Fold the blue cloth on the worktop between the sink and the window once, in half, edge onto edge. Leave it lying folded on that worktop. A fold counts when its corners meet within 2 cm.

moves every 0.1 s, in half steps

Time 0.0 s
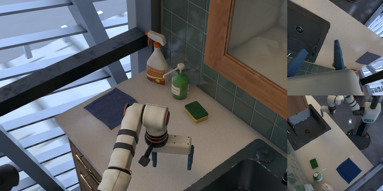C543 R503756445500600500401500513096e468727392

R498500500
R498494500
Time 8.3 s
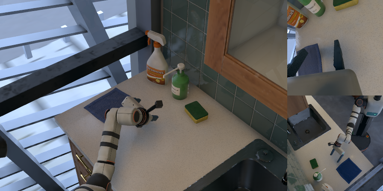C543 R504795534545566560566521428096e453788447

hold
hold
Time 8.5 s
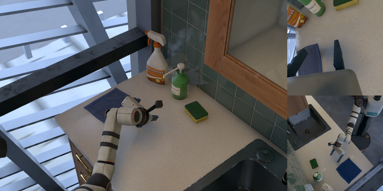C543 R504795534544566560566521428096e452788447

hold
R482500505498500500497
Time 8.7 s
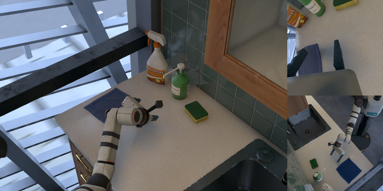C543 R504795534544566560566521428096e453788447

R463502515494498498473
R445502526490498498500
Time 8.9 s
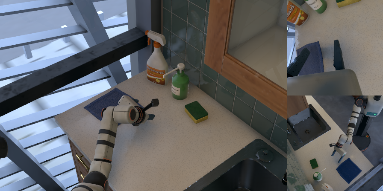C543 R499795537545568558567518428076e450787449

R433506532486498498460
R429508534484498495466
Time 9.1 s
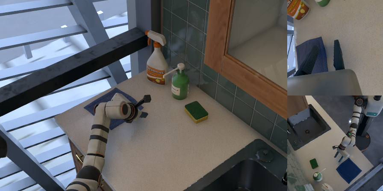C543 R493796540545570556567515427054e445784452

R431510534484498495474
R437512528484498497500
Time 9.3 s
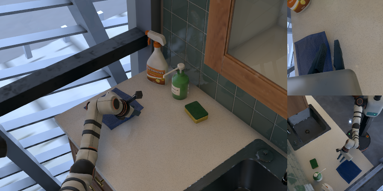C543 R484798544546573550568507427028e440779456

R447512522484498497500
R461510517488498498500
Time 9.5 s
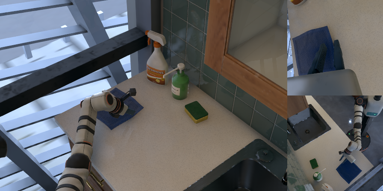C543 R479799547547576546568502427028e436774458

R474508509492498498500
R486504504
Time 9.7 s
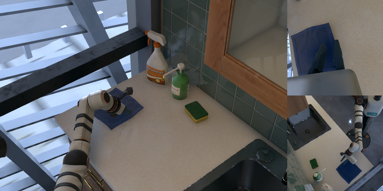C543 R477800548547577544569499427028e435770459

hold
hold
hold
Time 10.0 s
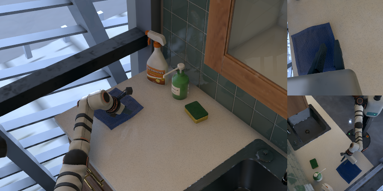C543 R477800548547577544569500428028e435770460

hold
R498500496
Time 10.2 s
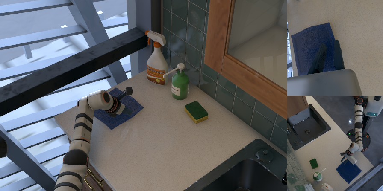C543 R477800548547577544569500428028e435770460

hold
hold
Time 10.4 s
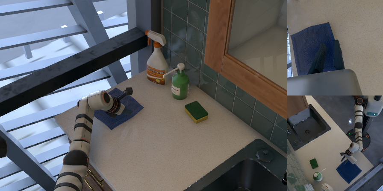C543 R477800548547577544569500428028e435770459

hold
R498516496
R496534496500498500500
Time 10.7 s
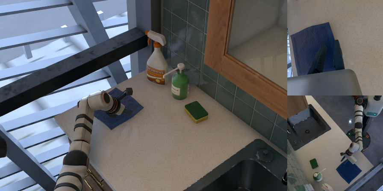C543 R477802547547577544569500428028e435771459

R496540498
R496534498
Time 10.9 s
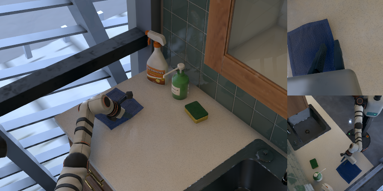C543 R477806547546577545570500428028e435773459

R498524498
R498514498
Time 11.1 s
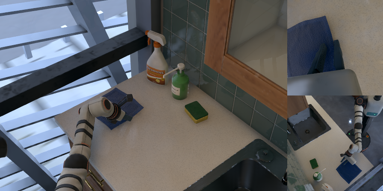C543 R477810547546577545570500428028e435774458

hold
hold
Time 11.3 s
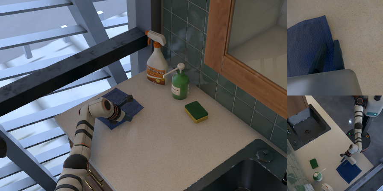C543 R477810547546576545570500428028e435774458

hold
R502504492498500502500
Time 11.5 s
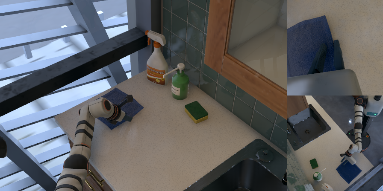C543 R477810547546576545570500428028e435774458

R509504482496502504500
R519504471492502508500
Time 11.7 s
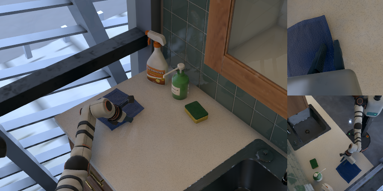C543 R478810545545578544569501428028e435776458

R527506461488504510500
R534508451486504514500
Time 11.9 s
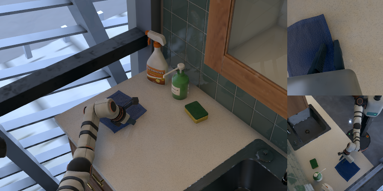C543 R481810541542582540568501427028e437777457

R540508441483504515500
R542508435483506515500
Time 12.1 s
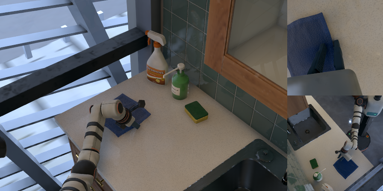C543 R485810537538585537568501426028e441779455

R544510435481506517500
R544510435481504517500
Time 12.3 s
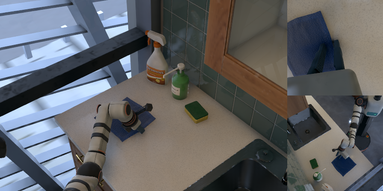C543 R489811530533589531566502425028e445781454

R542508435481504517500
R542508433481504517500
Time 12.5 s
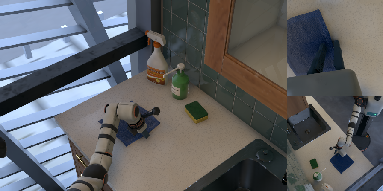C543 R495811522526593525565502424028e450781452

R542508435481504517500
R542508435481502517500
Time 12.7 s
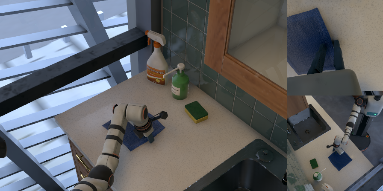C543 R500811516520596519564502423028e455781451

R542506433481502517500
R542506435481502517500
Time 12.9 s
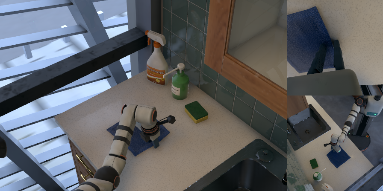C543 R505811509513598513563502423028e460780449

R540506435481504517500
R536504439483502515500
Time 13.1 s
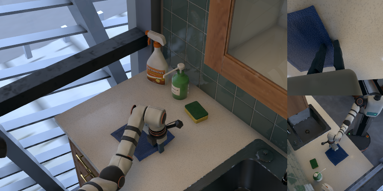C543 R509811502507599508562502422028e465777447

R532504449486502512500
R525504459490502510500
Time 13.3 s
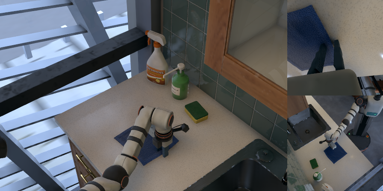C543 R512812498502600504562501421028e468775446

R517504469492502508500
R509502480494500504500
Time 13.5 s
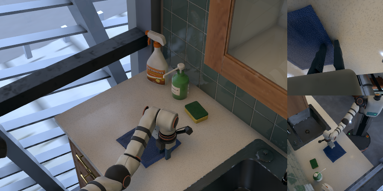C543 R514812495500600502561502421028e470774446

R502502490
hold
hold
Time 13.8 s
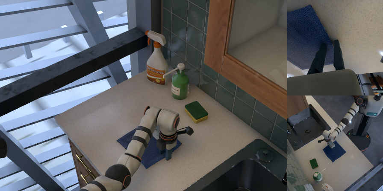C543 R514812495499600501562501421028e470773446

R496504500498500498497
R494502504
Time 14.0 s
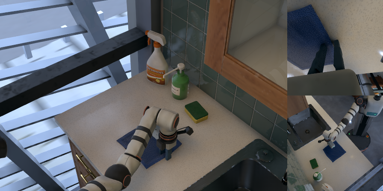C543 R514812495500600501562501421025e470773446

R490502508498500500491
R488504510
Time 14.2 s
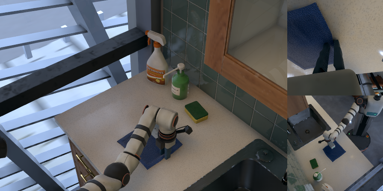C543 R513812496500600500561501421018e469772447

R488504510500500500494
R488502512
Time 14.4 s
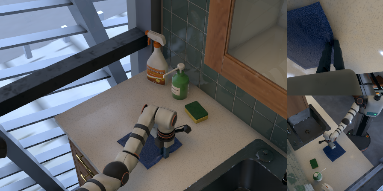C543 R512812497499600501561501421012e469771447

R490502510498500498496
R490504510
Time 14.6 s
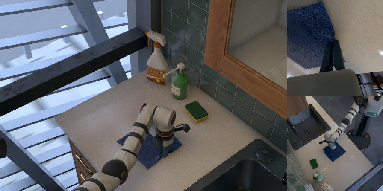C543 R512811499500600500561500421007e468770448

R492504506500500500493
hold
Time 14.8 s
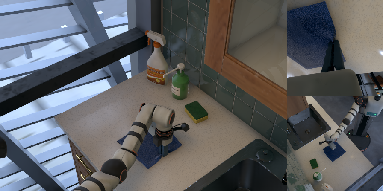C543 R511812499500600500561500421003e467770449

R496504500
hold
hold
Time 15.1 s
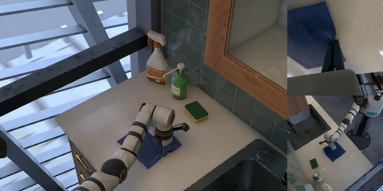C543 R511811499500600501561500421003e467770449

hold
R496486500
R494472502
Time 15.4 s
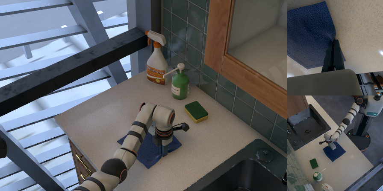C543 R511811499500600500561500421003e467769449

R490460506500498498500
R484450511502498496500
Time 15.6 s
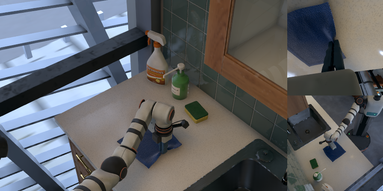C543 R510807500500600500562500421003e467767450

R475444521504500494500
R469446531506500492500
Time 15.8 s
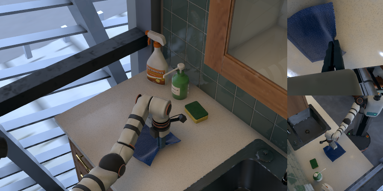C543 R509802502502600502562500422003e465765452

R463454541508498490500
R458462547508496488500
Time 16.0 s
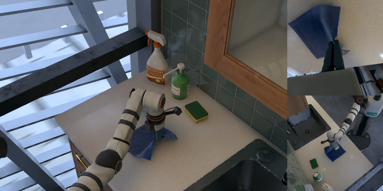C543 R504795507506600505563500422003e462763454

R454476551510498488500
R452490552510498488500
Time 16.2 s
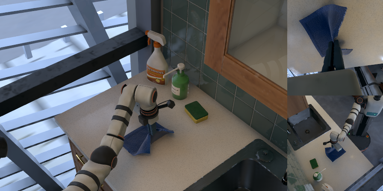C543 R499793513510599508563500423003e458762456

R454504555510496486500
R454516553510496486500
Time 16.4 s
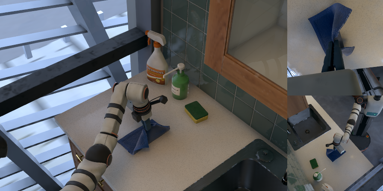C543 R495793519515598512564500423003e454761458

R458534545510498488500
R467544537508498490500
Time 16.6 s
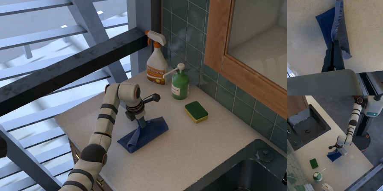C543 R490796525519597516565499424003e450763459

R477546525506498494500
R486544514504498496500
